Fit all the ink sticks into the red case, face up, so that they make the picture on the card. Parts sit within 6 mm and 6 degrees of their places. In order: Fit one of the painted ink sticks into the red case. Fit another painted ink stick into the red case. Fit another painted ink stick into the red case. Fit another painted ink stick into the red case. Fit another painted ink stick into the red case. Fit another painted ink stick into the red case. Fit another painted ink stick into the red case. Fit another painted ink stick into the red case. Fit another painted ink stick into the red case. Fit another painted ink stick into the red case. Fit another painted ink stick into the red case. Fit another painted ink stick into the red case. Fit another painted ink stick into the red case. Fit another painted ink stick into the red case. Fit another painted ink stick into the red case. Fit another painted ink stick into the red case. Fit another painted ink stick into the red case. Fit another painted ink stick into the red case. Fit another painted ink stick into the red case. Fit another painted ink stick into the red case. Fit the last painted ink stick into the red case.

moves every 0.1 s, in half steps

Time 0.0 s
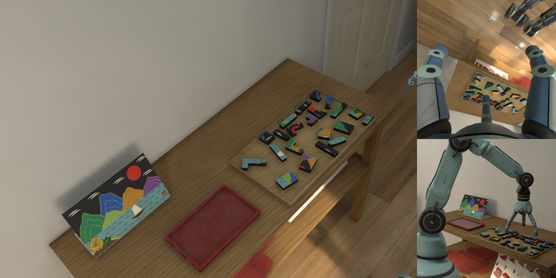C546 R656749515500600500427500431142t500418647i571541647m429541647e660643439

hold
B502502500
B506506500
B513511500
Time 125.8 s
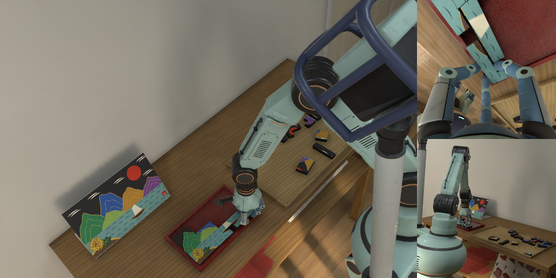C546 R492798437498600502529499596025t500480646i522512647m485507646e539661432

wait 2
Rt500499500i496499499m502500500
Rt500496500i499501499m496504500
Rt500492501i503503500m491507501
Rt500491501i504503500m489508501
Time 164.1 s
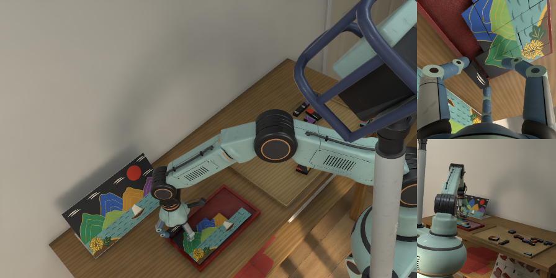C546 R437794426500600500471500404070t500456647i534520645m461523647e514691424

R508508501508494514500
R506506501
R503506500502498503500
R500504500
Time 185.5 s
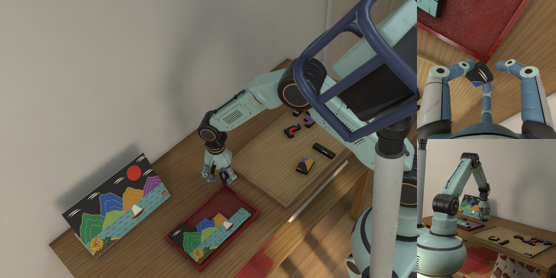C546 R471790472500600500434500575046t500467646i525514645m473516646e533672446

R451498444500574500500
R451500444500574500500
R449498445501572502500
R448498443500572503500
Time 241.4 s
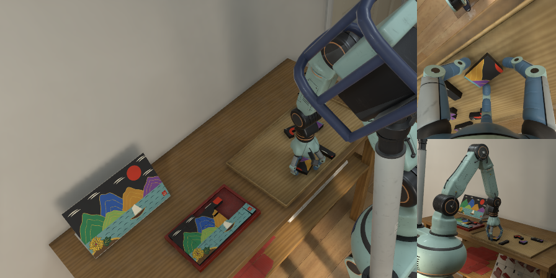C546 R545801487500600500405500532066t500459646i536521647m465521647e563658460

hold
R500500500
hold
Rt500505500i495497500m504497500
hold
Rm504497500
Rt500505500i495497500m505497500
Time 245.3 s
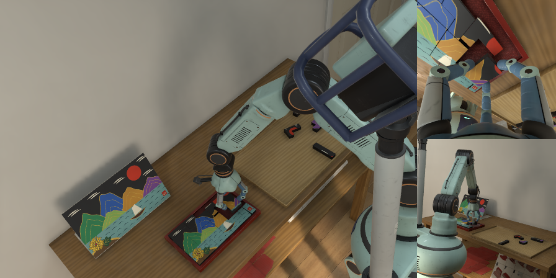C546 R478793452500600500549500587049t500467647i527515647m472516647e535667438

hold
R498504501499494498500
R498508501499490498500
R498512501500494497500
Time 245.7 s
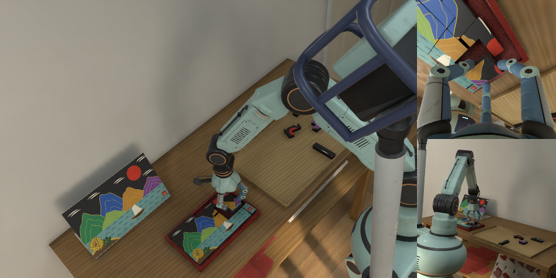C546 R477794452501600500545500589049t500467647i527515647m472516647e534668439

R498514501
R498514501500500500500
R498512501
R500514500
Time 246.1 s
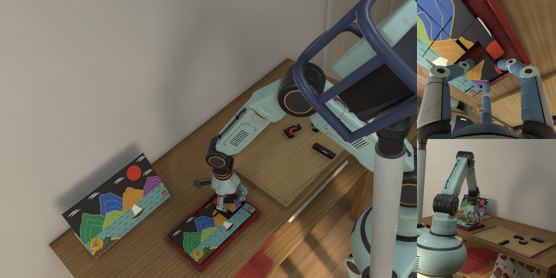C546 R477797452502600500545499589049t500467647i527515647m472516647e532670439

R502514499
R503508498
R503502498
hold
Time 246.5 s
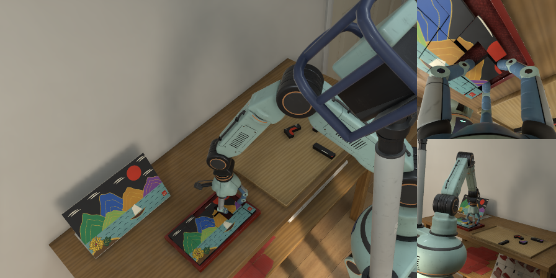C546 R478799452501600500545499589049t500467647i527515647m472516647e532670439

R500500497
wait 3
Rt500502499i499499499m502498499
Rt500501500i499500500m500500501
Rt500498500i502501500m498501500
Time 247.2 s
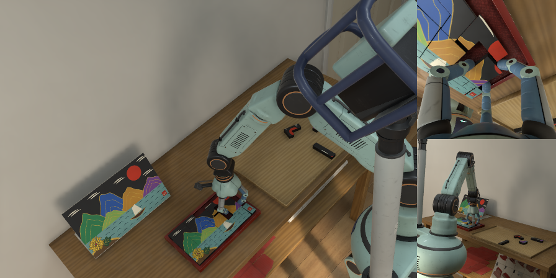C546 R478799452501600500545499589050t500466647i528516647m471517647e532670439

Rt500496500i504502500m496502500
Rt500493500i507504500m494503499
Rt500495500
Rt500498500m497502500
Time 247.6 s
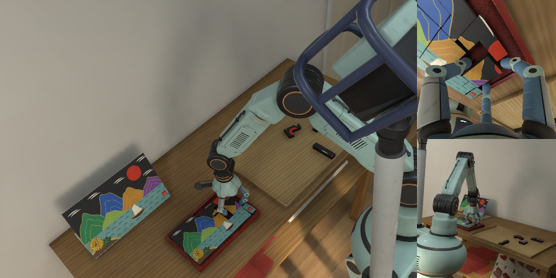C546 R478799452501600500545499589063t500460647i534519647m466519647e532670439

Ri501501500m499501500
R503498500499500506500
R503494500500500517500
R504490499500500524500
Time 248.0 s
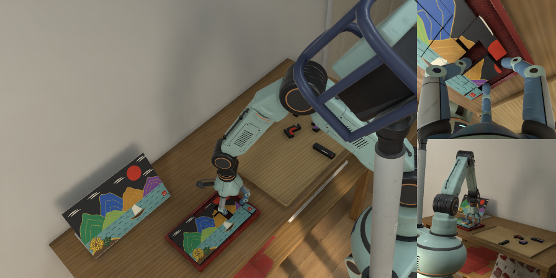C546 R478798452493600500545503589063t500461647i534520647m466520647e534668439

R506486498498500526500
R502490503499500520500
R495496511
R490498514
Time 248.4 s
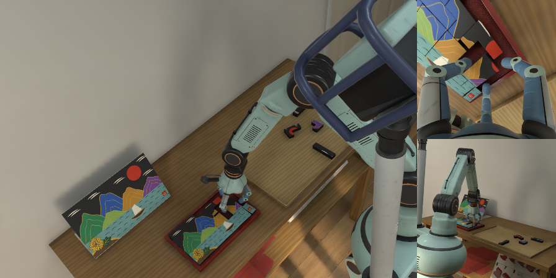C546 R477797453482598499544509589063t500461647i534520647m466520647e538664440

R489500515
R487500509
R485500496
R485500486
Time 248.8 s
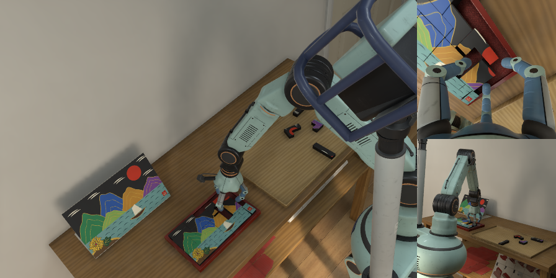C546 R474797454482598499544509589063t500461647i534520647m466520647e537666441

R483500483
R484500484
R485502486
R485500489
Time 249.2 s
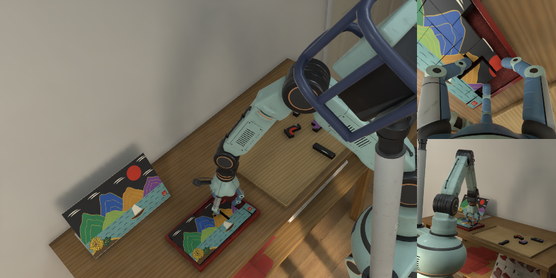C546 R471797451482598499544509589063t500461647i534520647m466520647e535667439

R490500492
R495498496
R500496500
R504492502
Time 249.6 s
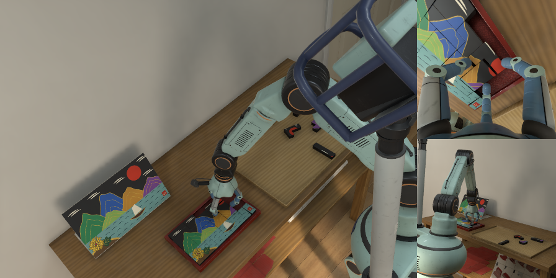C546 R470796450482598499544509589063t500461647i534520647m466520647e535667438

R505488504
R502488503
hold
hold
hold
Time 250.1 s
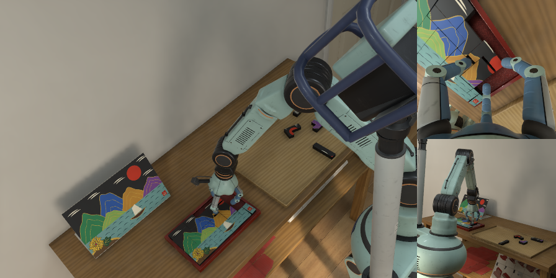C546 R470794450482598499544509589063t500461647i534520647m465520647e536666438

R493496497495500493500
R484494494491500484500
R477496494486498473500
R472500495483498465500
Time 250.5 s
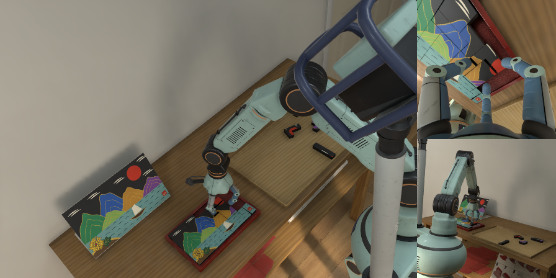C546 R468793449493600493544509589063t500461647i534520647m465520647e532670439

R475508496484498470500
R482516495489498481500
R492516496496500491500
R498512497
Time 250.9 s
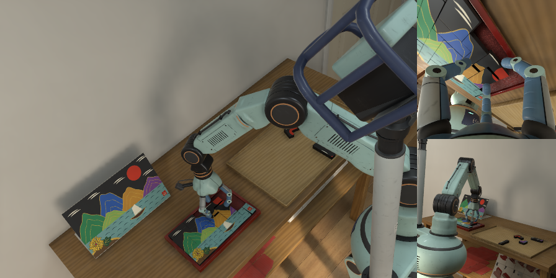C546 R464796448510598485545509589063t500461647i534520647m465520647e524680440

R502506496500500500500
R504502495
R505498494
R505498494
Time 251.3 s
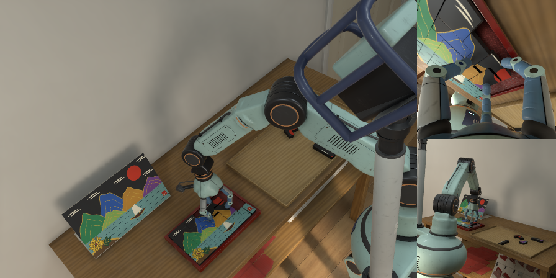C546 R465797447510598485545509589063t500461647i534520647m465520647e524680440

R505500494
R507502495
R503500498
R498496501
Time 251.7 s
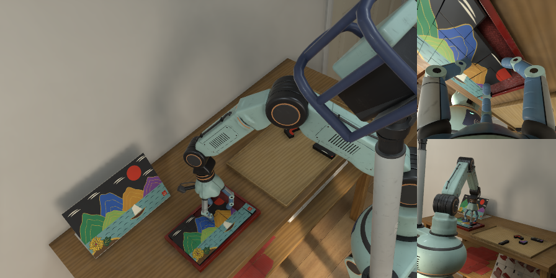C546 R466797446510598485545509589064t500461647i534520647m465520647e525679440

R497496502
hold
hold
R501490502t500505500i495497500m505497500
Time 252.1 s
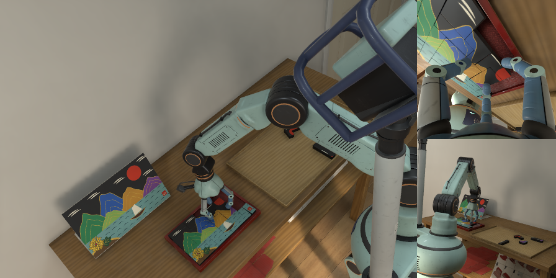C546 R466796446510598485545509589063t500461647i534520647m465520647e525679440

R509478506
R533474519t500505500
R558478535500502500500t500502500i499499500
R585488548503508500500t500504499i495497499m505497499
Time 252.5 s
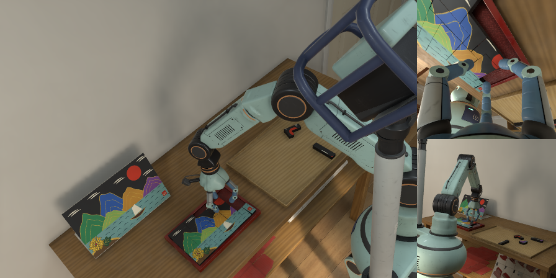C546 R473791450509598485546509589053t500466647i530517647m470517647e530673441

R601498554506510501500t500503500i498499500m503498500
R609502555506512501500t500504499i495498499m505497499
R611502557507512500500t500499500i499500500m500499500
R610500560507512500500t500499500m499500500
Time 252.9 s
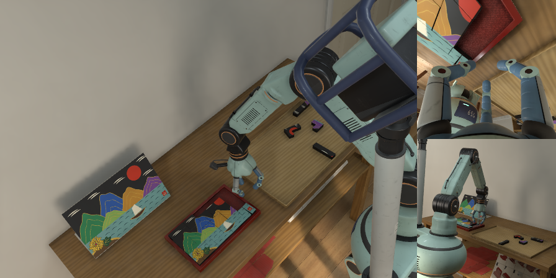C546 R496791463507599489553506584045t500469646i526515646m474515646e543663446

R611498561507512500500i501501500
R608498561506514501500
R607500559506514501500t500501500i501500500
R607500562507512500500
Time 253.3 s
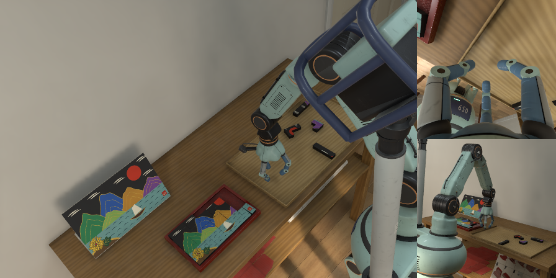C546 R519791476504600492562504579047t500468646i527516646m473515646e555657451

R606500565508512501500
R605498563507512503500
R608498561506514501500
R604498559507512500500
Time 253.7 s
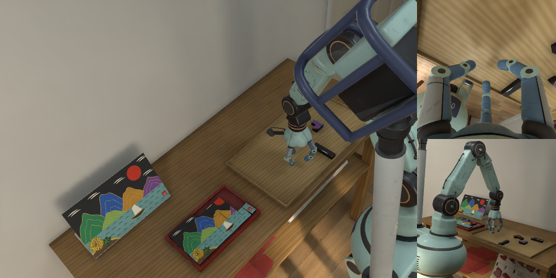C546 R543791490501600496569502572047t500469646i527515646m473515646e567653456

R601500557507510500500
R588504549506510501500
R573510542
R556518534502504499500
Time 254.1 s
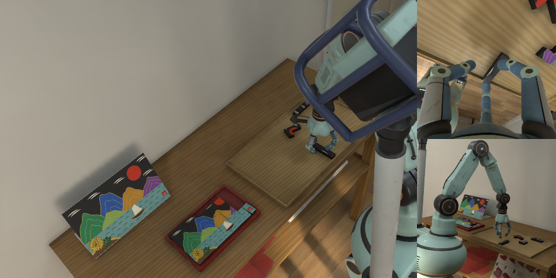C546 R562792501499600500573501568047t500469646i527515646m473515646e575653461

R539522524
R524518513
R513514505
hold
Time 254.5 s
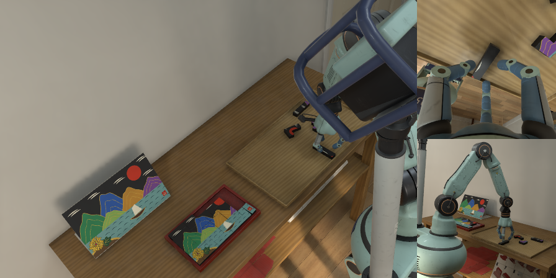C546 R568796504500600500574500567047t500469646i527515646m473515646e577656466

R500502500
hold
hold
R500510500
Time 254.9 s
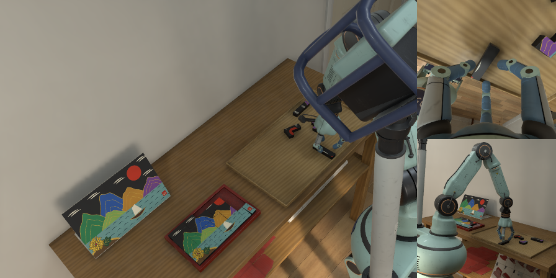C546 R568796504500600500574500567047t500469646i527515646m473515646e577656466

R499520498
R499522498
R500518500
R500512500
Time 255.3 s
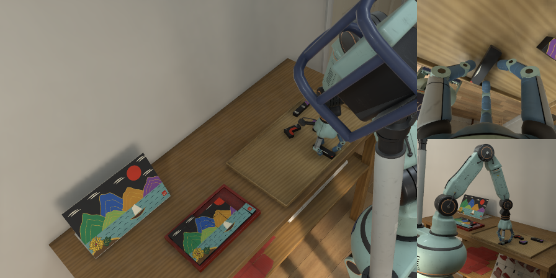C546 R568800504500600500574500567047t500469646i527515646m473515646e576658469

R498506501
R498502501
hold
hold
Rt500504500i496498500m504498500
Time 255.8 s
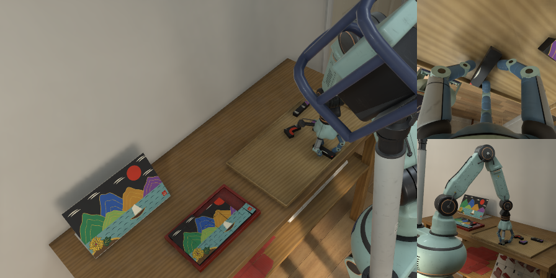C546 R568801504500600500574500567047t500469646i527515646m473515646e575659469

hold
Rt500504500m504498500
Rt500504500i496498500m504498500
Rt500504500i496498500m504498500
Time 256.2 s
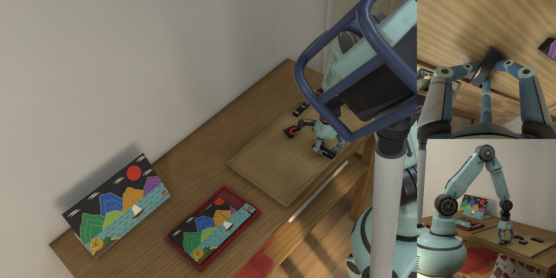C546 R568801504500600500574500567036t500474646i523513646m477513646e575659469

Rt500504500m504498500
Rt500504500i496498500m504498500
Rt500499500i496498500m504498500
Rm504497500
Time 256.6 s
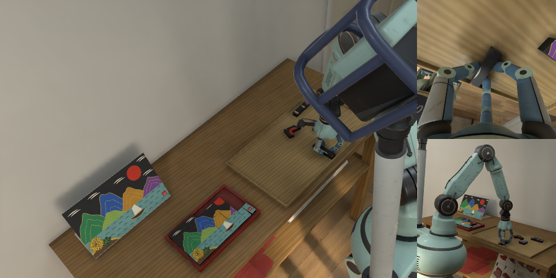C546 R568801504500600500574500567030t500476647i519512647m481512647e575659469

Ri501500500m505497500
Rt500503499i498498499m502498499
Rt500504499i498498499
hold
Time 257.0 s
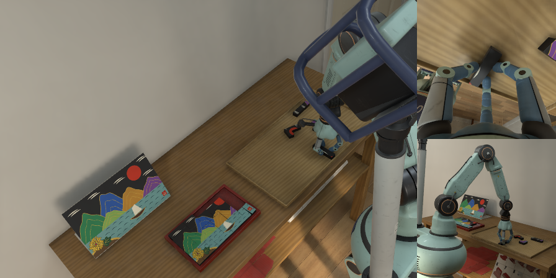C546 R568801504500600500574500567028t500475646i518511646m483510647e575659469

Rm501499499
hold
R500494500m501498499
R500482500
R492464496500498500500
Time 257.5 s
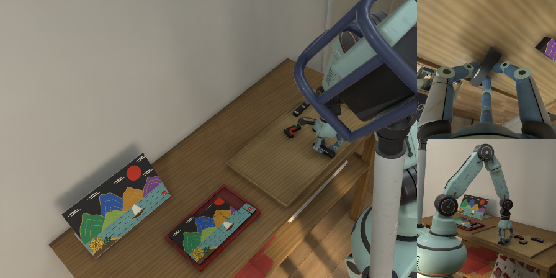C546 R568798504500600500574500567027t500476646i517511646m483510646e576658468

R478448489500496500500
R450450477500486500500
R418468462500470500500
R397486455500460500500
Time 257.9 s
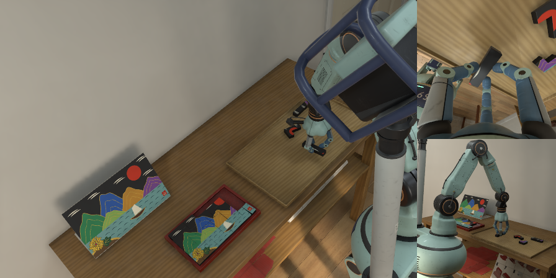C546 R554790498500600501563499578027t500476646i517511646m483510646e574652458

R389494456500452500500
R386498455498448501500
R385498454498448501500
R386500453498448501500
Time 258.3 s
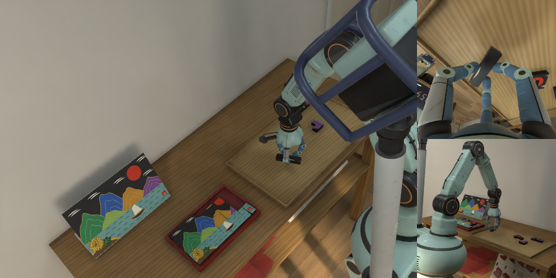C546 R530789488501600501529499596027t500476646i517511646m483510646e564653453

R387502447498448501500
R385502446500448503500
R385502446500448503500
R386502448498448501500
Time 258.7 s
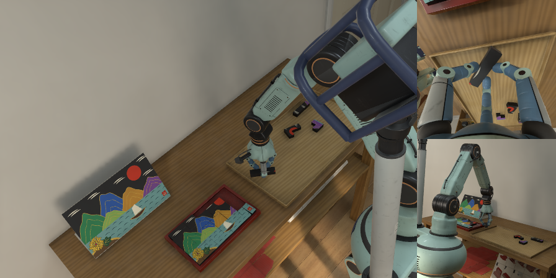C546 R505789476501600501490499599027t500476646i517511646m483510646e552657448

R387502450498448501500
R384502449498448501500
R385502446498448501500
R387502447498450501500
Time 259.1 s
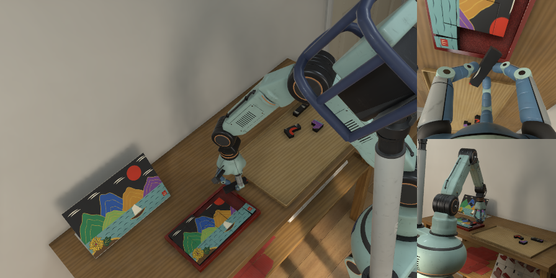C546 R483789466501600501457500590027t500476646i517511646m483510646e539665444

R396500453500452503500t500503499i500497499m500498500
R407502458500460503500
R419506464498472501500
R433510471498484501500
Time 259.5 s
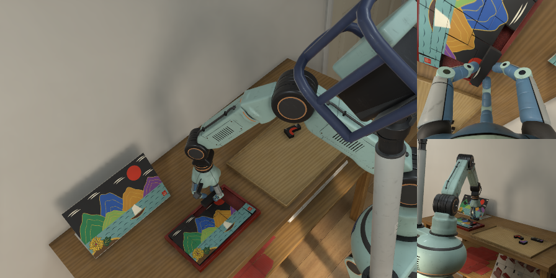C546 R461790455501600500431500572027t500476646i518510646m483510646e529674439

R449514479500492503500
R465516485
R481514491
R491510494
